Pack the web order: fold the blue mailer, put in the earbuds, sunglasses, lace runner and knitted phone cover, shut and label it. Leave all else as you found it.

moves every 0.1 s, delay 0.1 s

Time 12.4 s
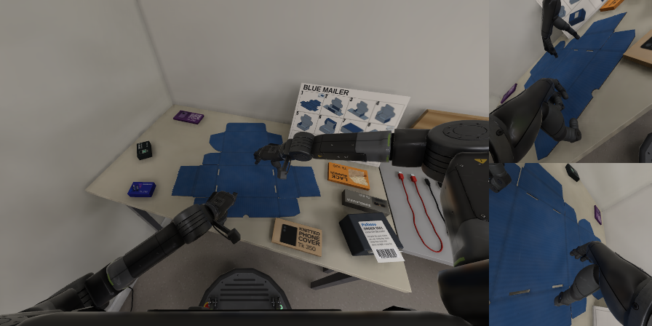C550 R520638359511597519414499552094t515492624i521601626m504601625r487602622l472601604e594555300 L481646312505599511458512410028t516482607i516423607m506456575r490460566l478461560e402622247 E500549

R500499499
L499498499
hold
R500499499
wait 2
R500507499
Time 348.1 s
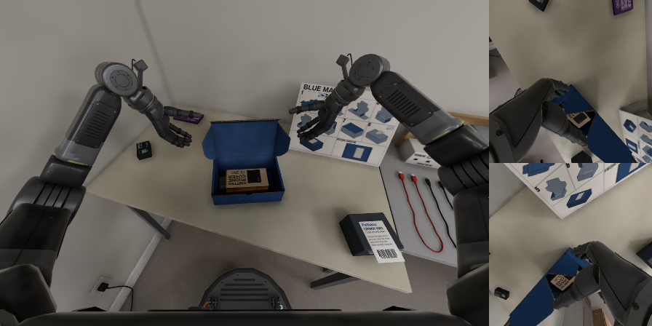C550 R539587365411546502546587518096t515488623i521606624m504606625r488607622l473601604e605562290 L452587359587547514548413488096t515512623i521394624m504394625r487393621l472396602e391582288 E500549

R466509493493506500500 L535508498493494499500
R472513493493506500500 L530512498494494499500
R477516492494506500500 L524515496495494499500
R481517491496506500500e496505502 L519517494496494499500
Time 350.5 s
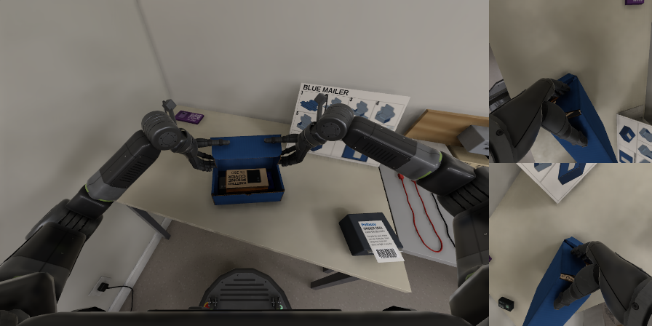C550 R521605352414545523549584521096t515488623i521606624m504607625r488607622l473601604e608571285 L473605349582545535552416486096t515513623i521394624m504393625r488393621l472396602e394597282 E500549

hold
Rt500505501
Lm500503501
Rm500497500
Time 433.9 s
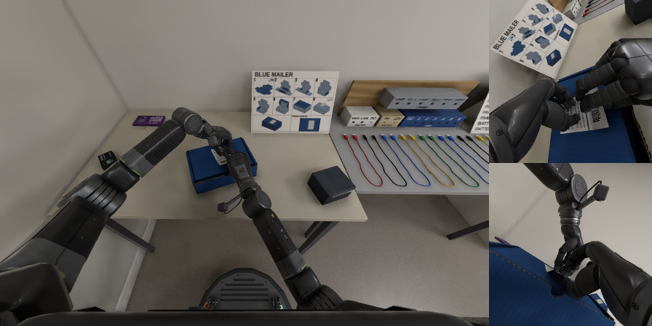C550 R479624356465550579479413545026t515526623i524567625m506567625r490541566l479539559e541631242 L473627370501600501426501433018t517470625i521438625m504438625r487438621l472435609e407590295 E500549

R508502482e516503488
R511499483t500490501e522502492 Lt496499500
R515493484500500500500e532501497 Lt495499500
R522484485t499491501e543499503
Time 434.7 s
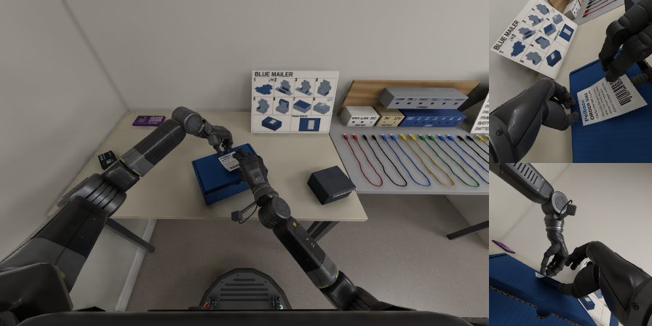C550 R490615346464550579480413545036t518516626i524567625m506567625r490541566l478539560e563631241 L473626370501600501426501433014t515466624i521438625m504438625r487438621l472435609e407590295 E500549

Rt496509499
Rt496508499 Lt496504501
Rt496506498
Rt497505498 Lt496505501
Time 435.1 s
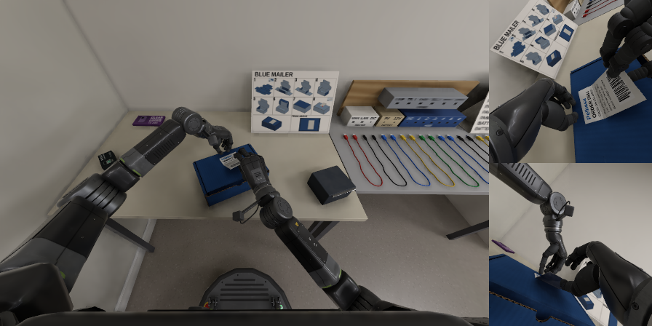C550 R491614345464550579479413545028t516524625i524567625m506567625r490541566l478539560e565631241 L474626370501600501426501433014t515466624i521438625m504438625r487438621l472435609e407590295 E500549

Rt500501499
Rt501499501 Lt497506501
Lt497506501
Rt501499501
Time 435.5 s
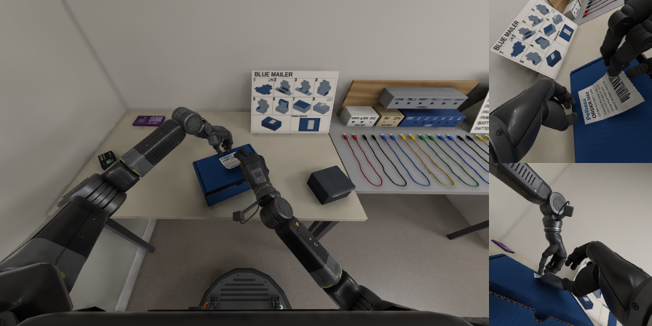C550 R491614345465550579479413545025t514527624i524567625m506567625r490541566l478539560e566631241 L473626370501600501426501433014t514467624i521438625m504438625r487438621l472435609e407590295 E500549

Lt497507501
hold
R500500500
L498504499t498508501
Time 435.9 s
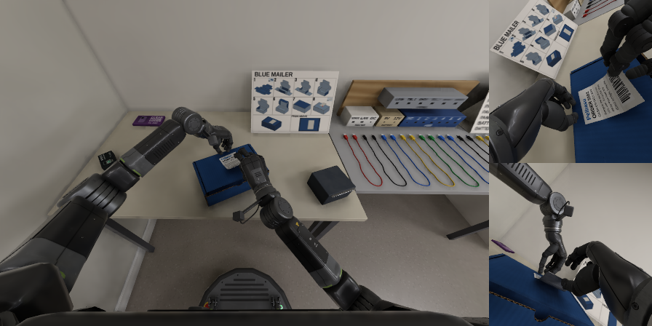C550 R491614345465550579479413545026t515526625i524567625m506567625r490541566l478539560e566631241 L473626370501600501426501433014t514467624i521438625m504438625r487438621l472435609e407590295 E500549

L501499495t498508502
L505492490
L511493484
L515497481t502498500
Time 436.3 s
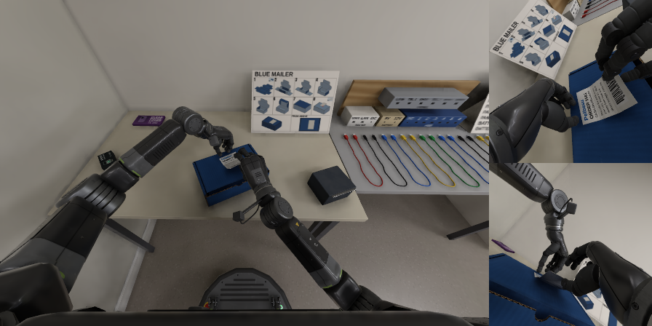C550 R491614345465550579479413546026t515526625i524567625m506567625r490541566l478539560e566631241 L475625367500600501426501433022t512474626i521438625m504438625r487438621l472435609e407590294 E500549

R503499494 L513506483t502495499
R506501489 L507509490t502494499
R508502485 L503508495
R507502486 Lt502497499
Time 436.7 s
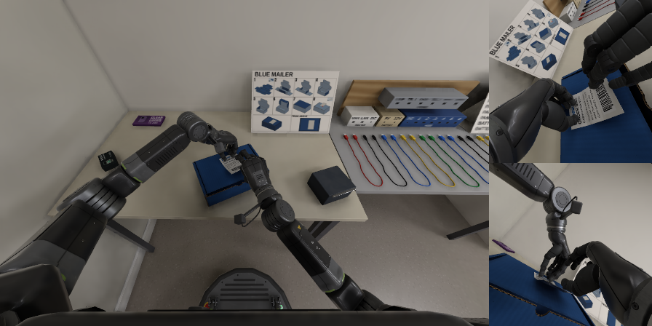C550 R492615343465550579479413545026t515526625i524567625m506567625r490541566l478539560e567631239 L479626363500600501426501433018t512471625i521438625m504438625r487438621l472435609e406592293 E500549

R505501491 Lt504497499
Lt505497500
Lt505497500
Lt505498500
Lt506498500
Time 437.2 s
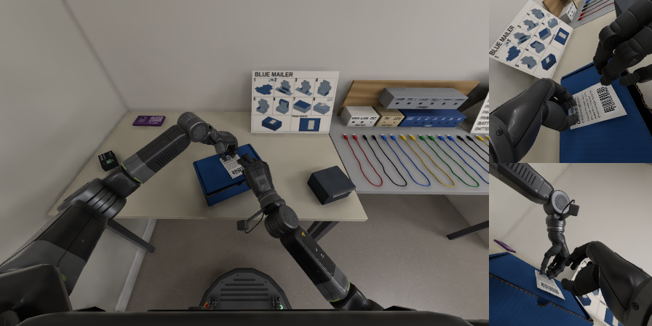C550 R494615340465550579479413545026t515526625i524567625m506567625r490541566l478539560e568631235 L479626363500600501426501433016t513469624i521438625m504438625r487438621l472435609e406592293 E500549

hold
Lt505498500
R501500501
hold
Lt504499500
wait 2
R516494503
R531488505 Lt503500500
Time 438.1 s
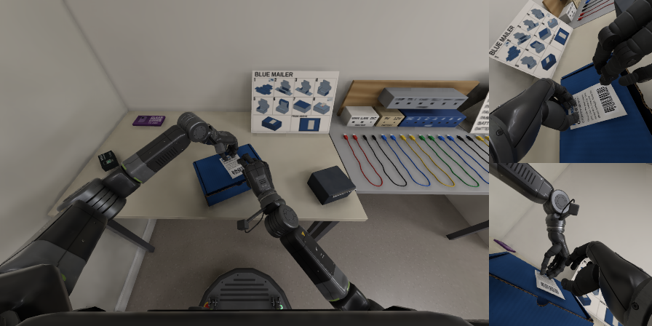C550 R494615340465550579479413545026t515526625i524567625m506567625r490541566l478539560e568631235 L479626363500600501426501433015t516468624i521438625m504438625r487438621l472435609e406592293 E500549

R540485509 L505504494
R540485512e542483514 L508504488
R539484517 L509504484t502501501m499499500
R538485519 L508504484
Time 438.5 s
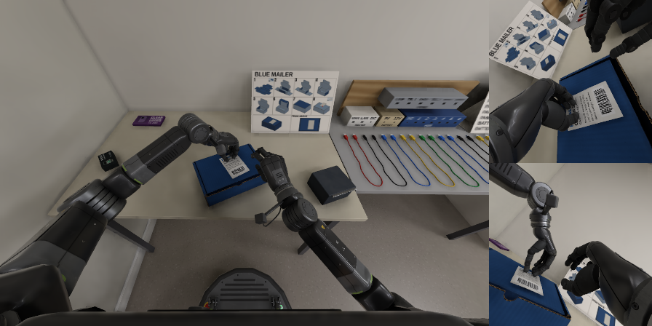C550 R508610343465550579479413545026t515526625i524567625m506567625r490541566l478539560e582626239 L481626360500600501426501433014t517467624i521438625m504438625r487438621l472435609e406593293 E500549

R538484521 L509504483
R537485522 L509504483t502504501m501500500
R537485522 L510505483
R535485520 L509504483t502505501
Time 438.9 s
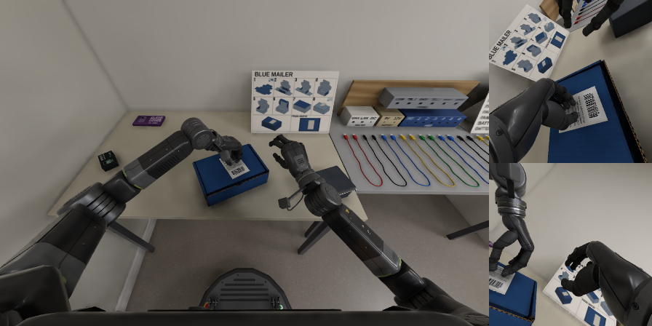C550 R523604351464550579479413545026t515526625i524567625m506567625r490541566l478539560e596618245 L484627355500600501426501433013t515466624i521438625m503437625r487438621l472435609e406594291 E500549

R522490513 L509503483
R509495505 L509503483t502504501
L508502484t500501500
L508503485
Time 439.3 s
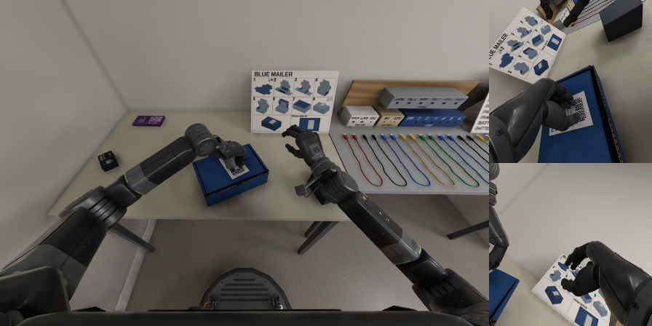C550 R533600357464550579479413545026t515526625i524567625m506567625r490541566l478539560e602612248 L487627348500600501426501433017t516469625i521438625m504438625r487438621l472435609e406596290 E500549

L505503490
Lt501502501
hold
hold
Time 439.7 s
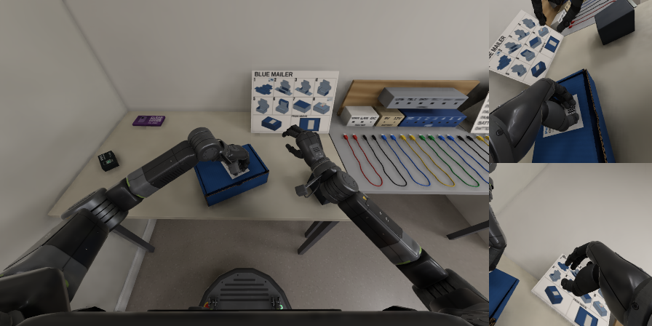C550 R533600357465550579479413545026t515526625i524567625m506567625r490541566l478539560e602612248 L490627345500600501426501433016t515469625i521438625m504437625r487438621l472435609e406597289 E500549

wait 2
R498500499
hold
R498499499
hold
Lt502502500
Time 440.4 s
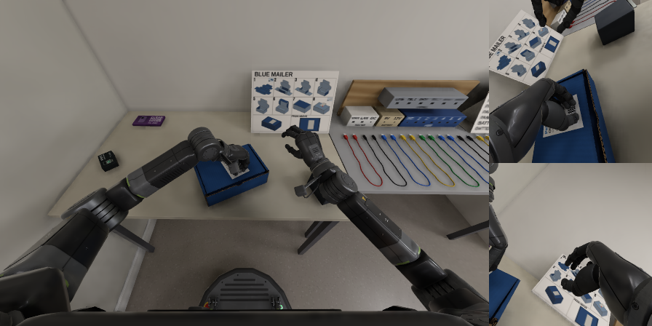C550 R532601357465550579479413545026t515526625i524567625m506567625r490541566l478539560e602612248 L490627345500600501426501433016t515469625i521438625m504437625r487438621l472435609e406597289 E500549

hold
L499495498t502508500i500495500m500495500r500494500l500495500
L499482498t502515500i500489500m500489500r500490500l500490500
L491471497t500518500i500484500m500486500r500489500l500487500e491486505
L479469494t499516500i500483500m500485500r500487501l500483500
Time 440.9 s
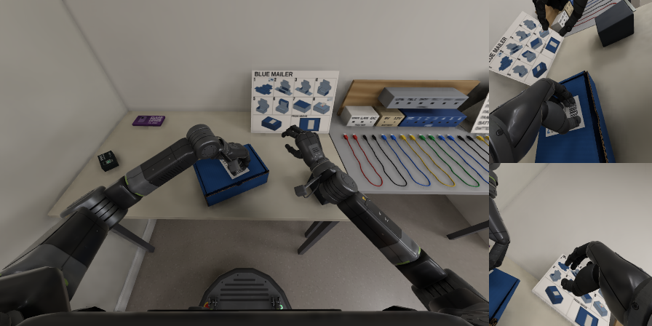C550 R532601357465550579479413545026t515526625i524567625m506567625r490541566l478539560e602612248 L490623344500600501426501433034t517479625i521430625m504430625r487430621l472428609e406596290 E500549

L465474490i500487500m500487500r500487500l500486500
L457479487t499505500r500489500
L453483485
L452484485
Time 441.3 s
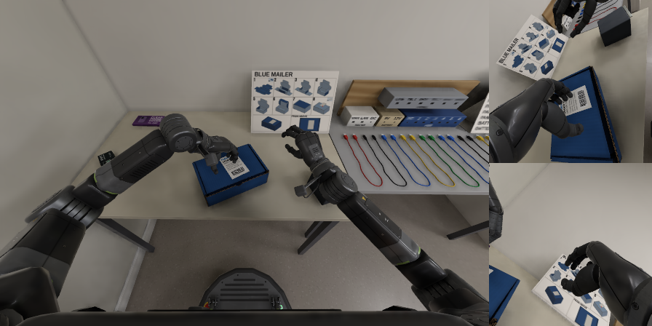C550 R532601357465550579479413545026t515526625i524567625m506567625r490541566l478539560e602612248 L475613340500600501426501433062t515491625i521415625m504415625r487415622l472411609e395591287 E500549

L452484485
L453484485l500499500
L453484485
L453484485
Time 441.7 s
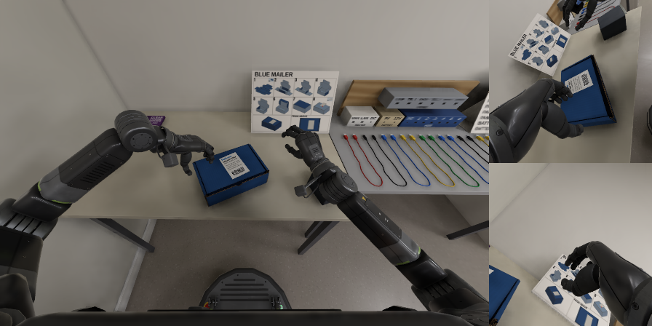C550 R532601357465550579479413545026t515526625i524567625m506567625r490541566l478539560e602612248 L456607334501600501426501433063t515492625i521415625m504415625r487414622l472411609e380585276 E500549

L463487489l500499499
L481493494
hold
hold
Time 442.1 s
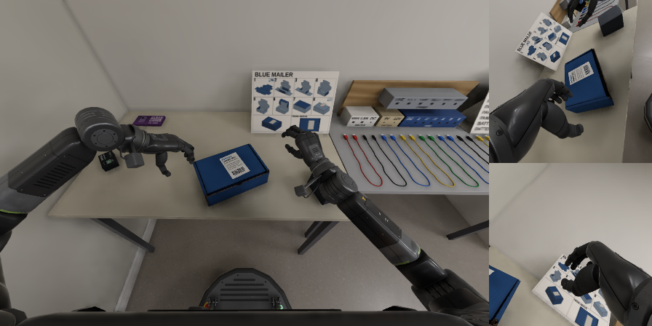C550 R532600357465550579479413545026t515526625i524567625m506567625r490541566l478539560e602612248 L444603330501600501426501433063t515492625i521415625m504415625r487414622l473413610e371578266 E500549

Ll500498499
hold
hold
Ll499496499
Ll499496499
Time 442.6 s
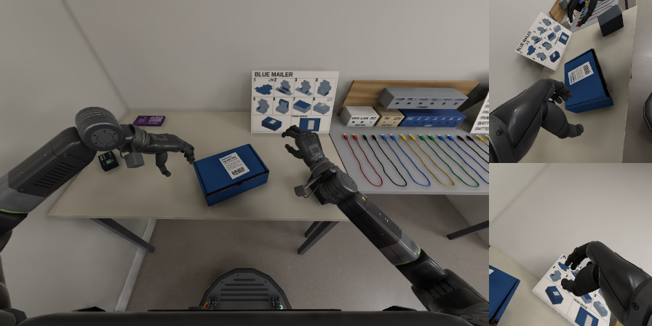C550 R532601357465550579479413545026t515526625i524567625m506567625r490541566l478539560e602612248 L444603330500600501426501433063t515492625i521415625m504415625r487414622l474415610e370578265 E500549

Ll499496499
Ll499498499
hold
hold
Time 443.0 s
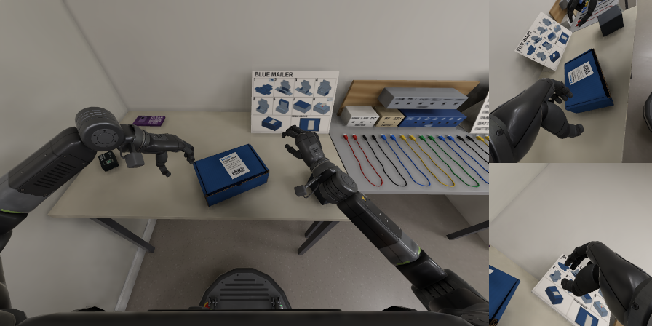C550 R532601357465550579479413545026t515526625i524567625m506567625r490541566l478539560e602612248 L444603330500600501426501433063t515492625i521415625m504415625r487414622l472412609e370578265 E500549

hold
Ll500498499
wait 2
Ll499496499
Ll499496499
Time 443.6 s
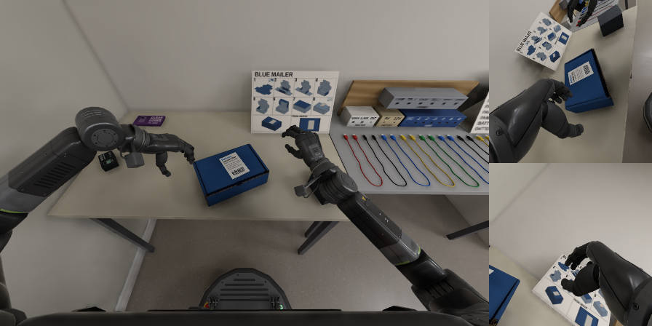C550 R532601357465550579479413545026t515526625i524567625m506567625r490541566l478539560e602612248 L444603330500600501426501433063t515492625i521415625m504415625r487414622l473415610e370578265 E500549

Ll499496499
Ll499497499
done
